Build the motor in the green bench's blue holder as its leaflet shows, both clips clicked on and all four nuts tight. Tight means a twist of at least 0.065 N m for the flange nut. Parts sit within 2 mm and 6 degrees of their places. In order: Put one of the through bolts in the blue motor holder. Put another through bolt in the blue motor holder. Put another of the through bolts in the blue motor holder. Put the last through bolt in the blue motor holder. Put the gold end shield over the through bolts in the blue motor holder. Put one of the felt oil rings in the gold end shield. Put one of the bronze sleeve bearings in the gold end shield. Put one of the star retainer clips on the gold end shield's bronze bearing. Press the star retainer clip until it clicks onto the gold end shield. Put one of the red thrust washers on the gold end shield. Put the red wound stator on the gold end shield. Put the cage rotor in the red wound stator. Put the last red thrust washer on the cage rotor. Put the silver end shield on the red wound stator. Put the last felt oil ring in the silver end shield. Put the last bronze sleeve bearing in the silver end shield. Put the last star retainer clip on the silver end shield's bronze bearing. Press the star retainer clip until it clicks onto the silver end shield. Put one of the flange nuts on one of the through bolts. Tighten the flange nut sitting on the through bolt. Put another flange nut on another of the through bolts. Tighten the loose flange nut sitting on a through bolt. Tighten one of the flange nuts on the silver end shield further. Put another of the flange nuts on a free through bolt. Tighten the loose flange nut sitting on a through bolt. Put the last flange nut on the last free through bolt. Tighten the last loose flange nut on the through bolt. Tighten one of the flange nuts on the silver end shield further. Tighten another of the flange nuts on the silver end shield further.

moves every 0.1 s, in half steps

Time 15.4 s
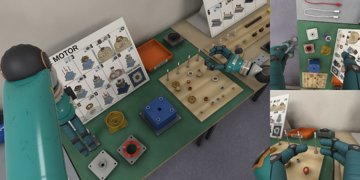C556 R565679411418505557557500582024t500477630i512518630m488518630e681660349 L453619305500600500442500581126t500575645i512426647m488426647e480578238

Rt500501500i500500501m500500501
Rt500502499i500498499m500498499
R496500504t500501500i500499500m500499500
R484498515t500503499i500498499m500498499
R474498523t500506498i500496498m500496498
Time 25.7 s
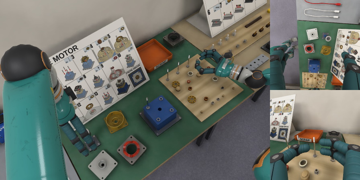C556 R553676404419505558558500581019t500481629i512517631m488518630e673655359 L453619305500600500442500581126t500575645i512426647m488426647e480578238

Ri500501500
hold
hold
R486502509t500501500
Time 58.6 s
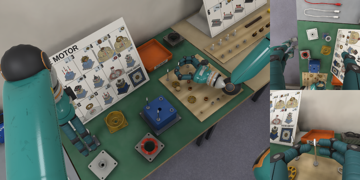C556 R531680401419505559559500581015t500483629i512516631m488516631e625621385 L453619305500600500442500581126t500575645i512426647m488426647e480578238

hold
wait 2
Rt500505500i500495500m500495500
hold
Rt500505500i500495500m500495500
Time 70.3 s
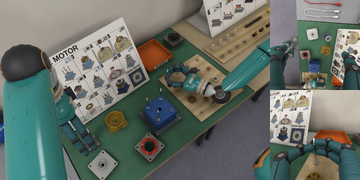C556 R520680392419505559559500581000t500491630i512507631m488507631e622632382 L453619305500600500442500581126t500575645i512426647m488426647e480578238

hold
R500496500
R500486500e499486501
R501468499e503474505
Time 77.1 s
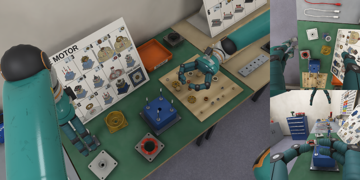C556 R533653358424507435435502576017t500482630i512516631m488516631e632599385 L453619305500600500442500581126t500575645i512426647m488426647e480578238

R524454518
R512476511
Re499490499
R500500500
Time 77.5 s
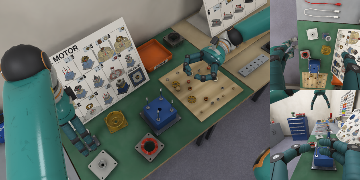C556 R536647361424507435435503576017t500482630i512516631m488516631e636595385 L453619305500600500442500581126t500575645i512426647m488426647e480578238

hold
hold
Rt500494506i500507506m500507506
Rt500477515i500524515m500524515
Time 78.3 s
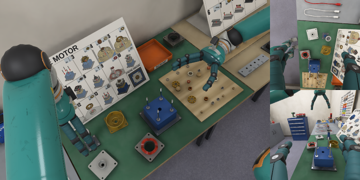C556 R536647361424507435435503576122t500431647i512571648m488571648e635595385 L453619305500600500442500581126t500575645i512426647m488426647e480578238

hold
Rm500502499
hold
R497498500
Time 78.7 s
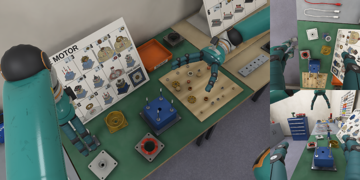C556 R536647361424507435435503576126t500425645i512574646m488574647e635595385 L453619305500600500442500581126t500575645i512426647m488426647e480578238

R492498503504502501500
R483496507510506504500
R475496510515510508500
R470494513519512509500
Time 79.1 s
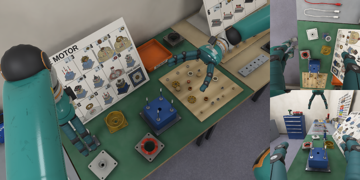C556 R532646362421509440439494579126t500425645i512574646m488574646e635594385 L453619305500600500442500581126t500575645i512426647m488426647e480578238

R464492516523514510500
R457488521528518511500e496492499
R453488525530520511500e493490499
R452486527535522509500e496492499
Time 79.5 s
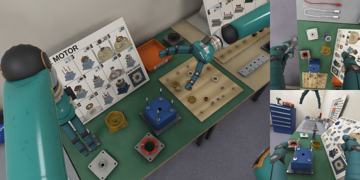C556 R522644367413514453451472583126t500425645i512574646m488574646e634593384 L453619305500600500442500581126t500575645i512426647m488426647e480578238

R454486531540522506500e496494499
R455482535543522503500e497488497
R458482538545522500500e496492499
R464484540547522496500e499490499
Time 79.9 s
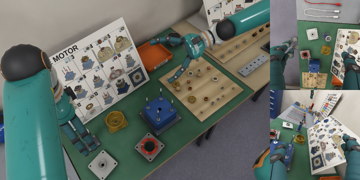C556 R513640376407524474465445576126t500425645i512574646m488574646e633591384 L453619305500600500442500581126t500575645i512426647m488426647e480578238

R471486541546522490500e500488497
R480480541545520486500e503488497
R491484537544516480500e503486497
R503490535544512475500e503488497
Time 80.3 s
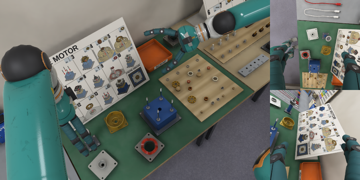C556 R510638384409540497466426558126t500425645i512574646m488574646e632589383 L453619305500600500442500581126t500575645i512426647m488426647e480578238

R510484531542508471500e504484496
R522490520538502464500e504484496
R532492512536496460500e505488497
R541488502533490457500e507484495
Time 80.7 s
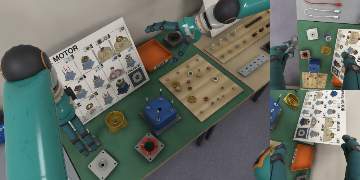C556 R515636388422562511445425536126t500425645i512574646m488574646e634585383 L453619305500600500442500581126t500575645i512426647m488426647e480578238

R549488493529486456500e510484495
R556488483524480455500e507486495
R561488474520474454500e504486496
R565484469516468455500e504488496
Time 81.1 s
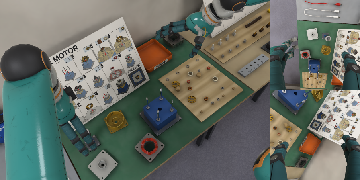C556 R529633384444582513419443512126t500425645i512574646m488574646e635582382 L453619305500600500442500581126t500575645i512426647m488426647e480578238

R568484466513464455500e505490497
R570480463510462458500e504488496
R570480463508462461500e504488496
R569474465505462464500e504490496
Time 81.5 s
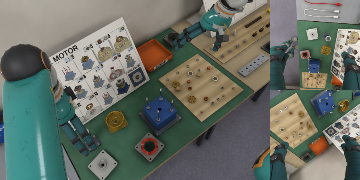C556 R545629376468594507406469483126t500425645i512574646m488574646e637580381 L453619305500600500442500581126t500575645i512426647m488426647e480578238

R568474466502464464500
R564474471501464469500
R555476474500466473500
R550478477499470477500
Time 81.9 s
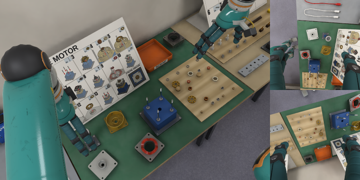C556 R559624370488599502410490458126t500425645i512574646m488574646e638578380 L453619305500600500442500581126t500575645i512426647m488426647e480578238

R544480480499476480500
R537482485499480483500
R528486490498484487500
R518490495498488490500
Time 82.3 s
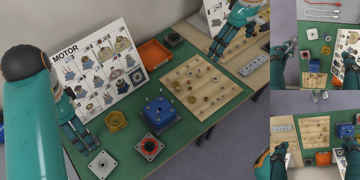C556 R567620367498600500416499445126t500425645i512574646m488574646e639576379 L453619305500600500442500581126t500575645i512426647m488426647e480578238

R510494498
R503498497499498499500
hold
hold
hold
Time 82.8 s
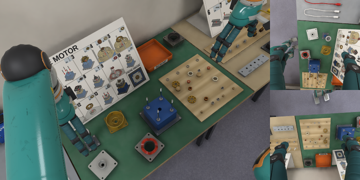C556 R567620366500600500417500444126t500425645i512574646m488574646e639576379 L453619305500600500442500581126t500575645i512426647m488426647e480578238

R499510501e493520510 L499510501
R497526503500500497500e483552522 L497530503500500497500e483534504
R496544504498500496500e476576530 L497550503498500496500e472558502
R496550502497500497500e480584528 L497556503e467566498
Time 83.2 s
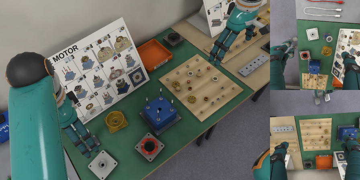C556 R567625367501600499417501444126t500425645i512574646m488574646e636586383 L453625306502600500442501581126t500575645i512426647m488426647e477584238

R500554500e483588528 L500554500e467570498
R501540499e487576521 L501536499500500500500e476560497
R501536499e487568518 L501530499e482556500
R501532499e488560513 L501530499e484550499
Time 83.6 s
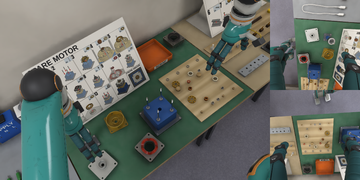C556 R567636367502600499417501444126t500425645i512574646m488574646e633603388 L452636305502600499442502581126t500575645i512426647m488426647e471599237

R501534499501500501500e488562513 L500534500501500501500e484552499
R501534499e487560512 L501532499e487552499
R501534499e485560511 L501530499e487552502
R501530499e485558511 L501528499e490552502
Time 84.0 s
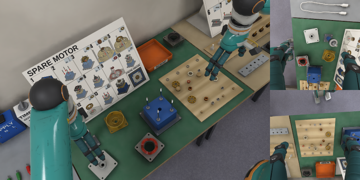C556 R567643367501600500417500444126t500425645i512574646m488574646e630616390 L453643305501600500442501581126t500575645i512426647m488426647e468610237

R500522497501500501500e486548506 L501520499500500503500e492546506
Re492526503 Le495530506
L503498500
L501496501
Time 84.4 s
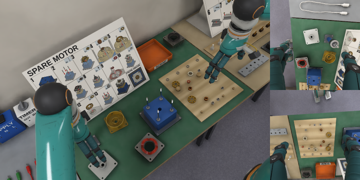C556 R567645366500600500417500444126t500425645i512574646m488574646e628622391 L453645305500600500442500581126t500575645i512426647m488426647e467616238

hold
hold
L505510521500502500500t500497500i500503500m500503500e505492512
L514518547500504500500t500489500i500511500m500511500e512484535
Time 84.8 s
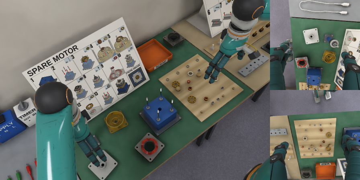C556 R567646366500600500417500444126t500425645i512574646m488574646e628622391 L453646307500600500442500582126t500574646i512427647m488427647e467616239

L521524570500506500500t500488500i500512500m500512500e520478553
L526532582500508500500t500490500i500511500m500511500e525484565
L525540584500508500500t500492500i500504500m500504500e525504571
L523552577503508500500t500494500i500504500m500504500e521518564
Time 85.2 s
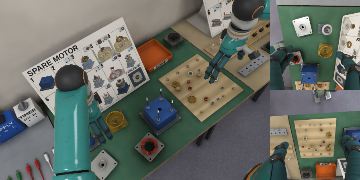C556 R567646366500600500417500444126t500425645i512574646m488574646e628622391 L458652323500600500447500585103t500561646i512440647m488440647e472613253

L519570565503508500500t500499500i500501500m500501500
L516582554500508500500t500497502i500508501m500508501
L514586550500508500500t500502500i500502500m500502500
L514586547501508501500t500494500i500505500m500505500
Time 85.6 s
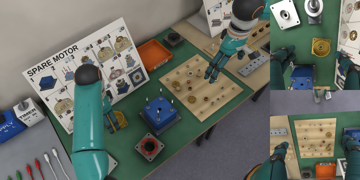C556 R567646366500600500417500444126t500425645i512574646m488574646e628622391 L462669336501600500452501588096t500558647i512445647m488445647e476621264

L512572540501508501500t500480499i500515500m500515500
L510554531t500497500i500502500m500502500
L507530517t500506499i500495499m500495499
L502510504500502500500i500491499m500491499
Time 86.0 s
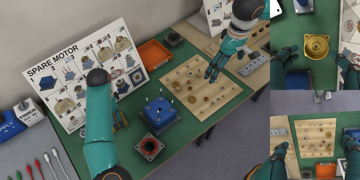C556 R567646366500600500417500444126t500425645i512574646m488574646e628622391 L464681343500600500455500589085t500551647i512449647m488449647e478627270

L500500500
hold
L500502500
L497516500
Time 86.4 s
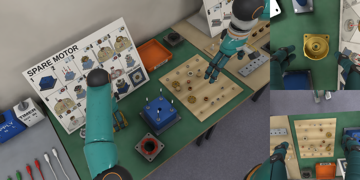C556 R567646366500600500417500444126t500425645i512574646m488574646e628622391 L464681343500600500456500590095t500557646i512444646m488444646e479628270

L496532502
L497538503
L499534501
L500522500
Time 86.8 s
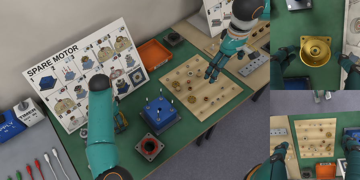C556 R567646366500600500417500444126t500425645i512574646m488574646e628622391 L463689344500600500456500590095t500557646i512444646m488444646e478631271

hold
hold
Lt500494500i500505500m500505500
hold
Li500505500m500505500
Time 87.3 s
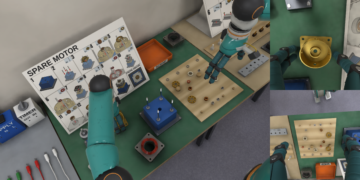C556 R567646366500600500417500444126t500425645i512574646m488574646e628622391 L463689344500600500456500590086t500552646i512449646m488449646e478632271

Li500505500m500505500
Li500505500m500505500
Lt500499500i500505500m500505500
Lt500497500i500505500m500505500
Lt500496500i500505500m500505500
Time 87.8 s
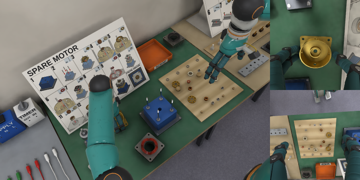C556 R567646366500600500417500444126t500425645i512574646m488574646e628622391 L463689344500600500456500590079t500551646i512454646m488454646e478632271

Lt500496500i500505500m500505500
Lt500496500i500505500m500505500
Lt500497500i500505500m500505500
Lt500496500i500505500m500505500
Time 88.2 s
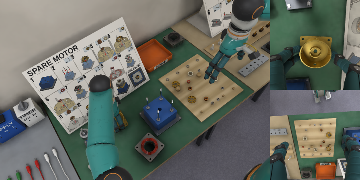C556 R567646366500600500417500444126t500425645i512574646m488574646e628622391 L463689344500600500456500590069t500546646i512460646m488460646e478632271

Lt500501500i500501500m500505500
Lt500497500i500502500m500502500
Lt500491500i500506500m500505500
Lt500485499i500510499m500509499
Li500510499m500510499
L500494500t500485498i500512498m500511498
L500488500m500512498
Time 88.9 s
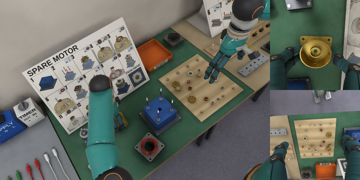C556 R567646366500600500417500444126t500425645i512574646m488574646e628622391 L463689344500600500456500590065t500544646i512461647m488462647e478632271

L500482500
L499478499m500511499
L499470501
L499470501
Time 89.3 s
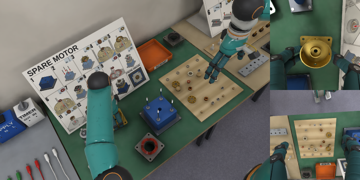C556 R567646366500600500417500444126t500425645i512574646m488574646e628622391 L463684344500600500456500590065t500544646i512462646m488462646e479629271

L500480500
hold
hold
hold
hold
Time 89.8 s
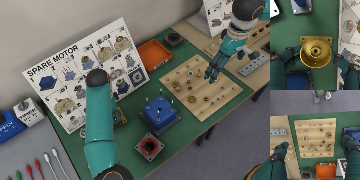C556 R567646366500600500417500444126t500425645i512574646m488574646e628622391 L463681344500600500456500590065t500544646i512462646m488462647e479628271

L516478501500498500500
L531454501500496500500
L543432503501494501500
L550424504500494500500
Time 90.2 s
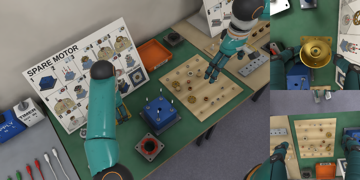C556 R567646366500600500417500444126t500425645i512574646m488574646e628622391 L470671344500600501453499588065t500544646i512462646m488462647e479623270

L553420504500494500500
L557422505500494500500
L563428505499494499500
L571438504499494499500
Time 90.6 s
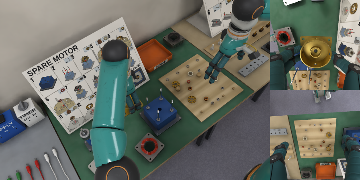C556 R567646366500600500417500444126t500425645i512574646m488574646e628622391 L483654345500600500449500586065t500544646i512462646m488462647e483614272

L583462507500494500500
L592484508500494500500
L595498507499494499500
L591500506500494500500
